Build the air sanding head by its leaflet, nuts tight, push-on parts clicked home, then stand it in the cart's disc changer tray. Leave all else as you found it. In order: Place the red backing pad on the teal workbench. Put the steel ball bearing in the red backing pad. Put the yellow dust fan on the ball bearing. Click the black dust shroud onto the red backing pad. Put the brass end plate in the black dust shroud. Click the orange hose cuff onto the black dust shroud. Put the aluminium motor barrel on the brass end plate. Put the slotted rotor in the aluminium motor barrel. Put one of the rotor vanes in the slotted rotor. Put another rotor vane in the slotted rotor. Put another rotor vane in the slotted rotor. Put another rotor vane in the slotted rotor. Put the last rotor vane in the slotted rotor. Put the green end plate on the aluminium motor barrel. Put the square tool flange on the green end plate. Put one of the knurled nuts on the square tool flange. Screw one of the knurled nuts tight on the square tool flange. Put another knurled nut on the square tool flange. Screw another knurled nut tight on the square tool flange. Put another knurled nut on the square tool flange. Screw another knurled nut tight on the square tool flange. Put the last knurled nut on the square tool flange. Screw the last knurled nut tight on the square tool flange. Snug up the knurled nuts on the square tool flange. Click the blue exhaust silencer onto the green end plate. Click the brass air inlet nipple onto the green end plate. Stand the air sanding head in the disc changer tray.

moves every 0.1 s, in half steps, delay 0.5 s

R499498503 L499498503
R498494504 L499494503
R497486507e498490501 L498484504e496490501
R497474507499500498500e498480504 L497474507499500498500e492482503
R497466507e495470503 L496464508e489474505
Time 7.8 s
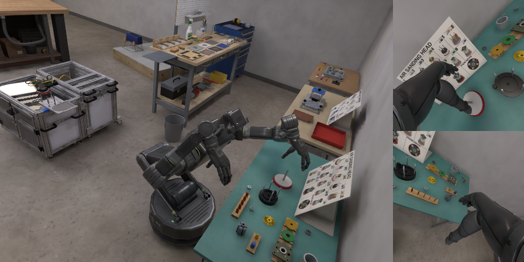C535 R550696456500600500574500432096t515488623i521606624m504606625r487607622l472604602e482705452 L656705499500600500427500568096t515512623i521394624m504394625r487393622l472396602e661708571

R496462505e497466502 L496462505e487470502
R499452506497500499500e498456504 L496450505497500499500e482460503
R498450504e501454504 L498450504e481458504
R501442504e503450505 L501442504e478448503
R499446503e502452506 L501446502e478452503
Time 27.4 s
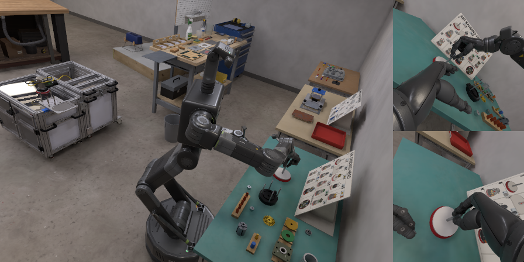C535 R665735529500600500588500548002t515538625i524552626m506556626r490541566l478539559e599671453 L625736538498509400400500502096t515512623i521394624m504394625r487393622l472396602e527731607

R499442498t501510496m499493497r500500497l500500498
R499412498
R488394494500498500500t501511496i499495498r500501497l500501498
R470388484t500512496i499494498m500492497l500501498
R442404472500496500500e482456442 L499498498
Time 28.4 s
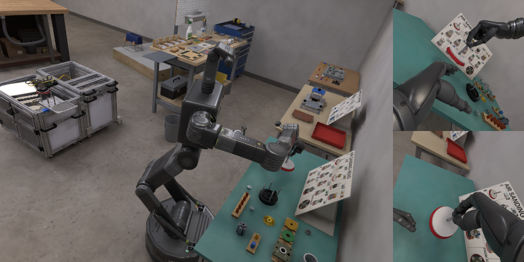C535 R661710527500600500587500549000t516539624i524551626m506555626r490541557l479541552e600659448 L625736538498509400400500502096t515512623i521394624m504394625r487393622l472396602e527731607

R429556471
R457576484
R478584493498498501500
R492584498
R500574500
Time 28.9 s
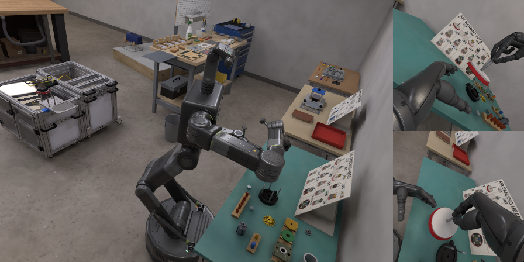C535 R634704516501600500585499553000t515539624i524550625m506555626r490542556l478542551e590655428 L625735538498509400400500502096t515512623i521394624m504394625r487393622l472396602e527731608

R502558499
R502534499
hold
R500500500
hold
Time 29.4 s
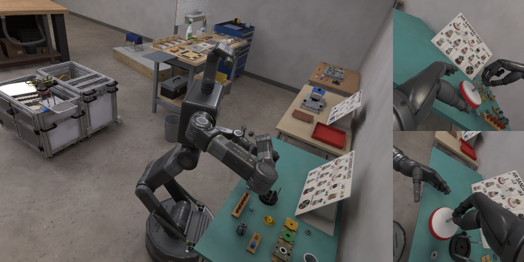C535 R625724512500600500584500554000t515539624i524550625m506555626r490542556l478542551e584666423 L625735538498509400400500502096t515512623i521394624m504394625r487393622l472396602e527731608

hold
hold
hold
hold
hold
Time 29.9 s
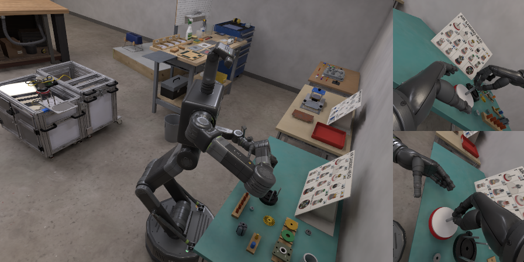C535 R626731512500600500584500554000t516539624i524550625m505555626r490542556l478542551e584671423 L625735538498509400400500502096t515512623i521394624m504394625r487393622l472396602e527731608

hold
hold
hold
R498504501
R498510501t499512496i499496499m500492496r500501500
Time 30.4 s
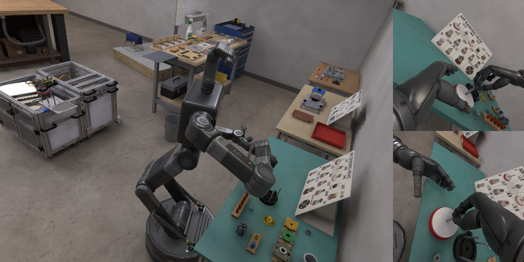C535 R626731512500600500584500554000t516539624i524550625m505555626r490542556l478542551e584671423 L625735538498509400400500502096t515512623i521394624m504394625r487393622l472396602e527731608

R499514498
R499514498
R499508498
hold
hold
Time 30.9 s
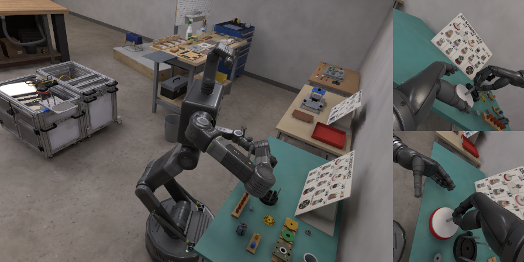C535 R626732512500600500584500555000t515539624i524550625m505555626r490542556l478542551e584671423 L625735538498509400400500502096t515512623i521394624m504394625r487393622l472396602e527731608

R502500499t499506498i499498499m500496498
Rt501500500i500501500m500499500
Rt500499500m500501500
Rt500499500i501504501m500502500
Rt500499500i500504501m500503500
Rt500498500i501508502m500503500
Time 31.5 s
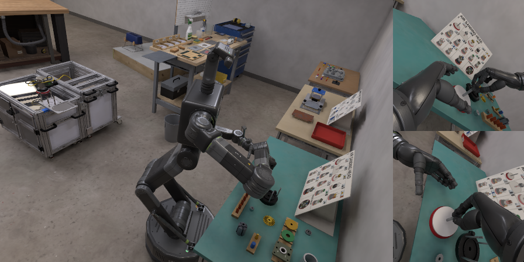C535 R625734512500600500584500555000t515539624i524550626m506555626r490543556l478542551e583673424 L625735538498509400400500502096t515512623i521394624m504394625r487393622l472396602e527731608

Rt500492499i501518500m500509499r500498503l500499501
Rt500489499i501522499m500511499r500497504l501498505
Rt500493500i500516498m500508500r500498506l500499504
Ri500505499l500499503
Ri500498500m501500500r500499503l500500502
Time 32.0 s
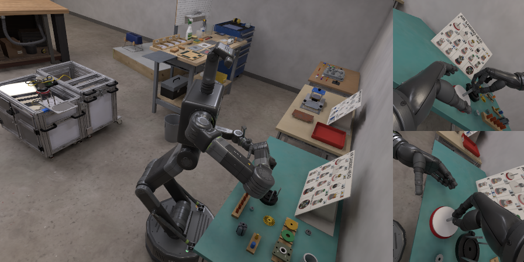C535 R625734512500600500584500555003t515536625i523550625m506557626r490543556l478542551e583673424 L625735538498509400400500502096t515512623i521394624m504394625r487393622l472396602e527731608

Rr500500502
Rr500500502l501500502
Rr500500502
Rr500500502l500500502
Rl500500502
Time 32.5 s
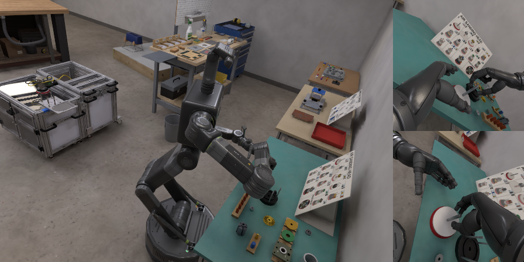C535 R626734512500600500584500554028t515526625i524571625m506568626r490540562l478540555e583673424 L625735538498509400400500502096t515512623i521394624m504394625r487393622l472396602e527731608

hold
R499488498
R499468498
R505446487503508501500
R516432467504520502500
R534440437508540504500
R551462409513560505500
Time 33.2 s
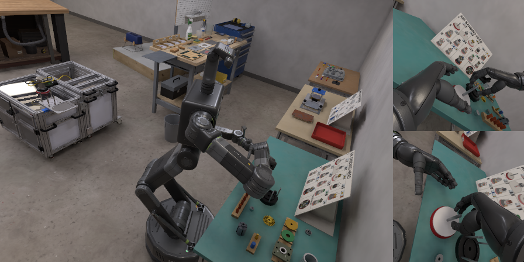C535 R625734512500600500584500554026t515526625i524568625m507568625r490540566l478539560e583673424 L625735538498509400400500502096t515512623i521394624m504394625r487393622l472396602e527731608

R560484390518574505500
R563492383517578503500
R565492380516580499500
R567492378515578497500
R563494381515578494500
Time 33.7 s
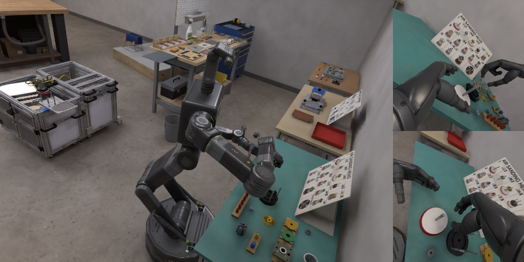C535 R631721503499600505594500535026t515526625i524568625m507568625r490540566l478539560e581667419 L625735538498509400400500502096t515512623i521394624m504394625r487393622l472396602e527731608

R561496380516578491500
R557496382513578491500
R558494384511580488500
R558504394508576487500e519506516
R554524399507572485500
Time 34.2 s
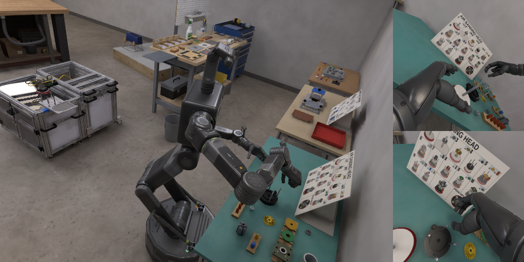C535 R648718472507598519594500465026t515526625i524568625m507568625r490540566l478539560e571668410 L625735538498509400400500502096t515512623i521394624m504394625r487393622l472396602e527731608

R546548419504558488500
R531574447502540492500
R518590473499522496500
R507594493
R499586503
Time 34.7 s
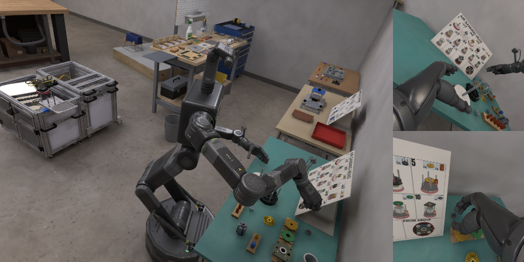C535 R664718441531593517548500412026t515526625i524568625m507568625r490540566l478539560e571670411 L625735538498509400400500502096t515512623i521394624m504394625r487393622l472396602e527731607

R496570505499500498500
R498544504
R498520501500500500500
hold
hold
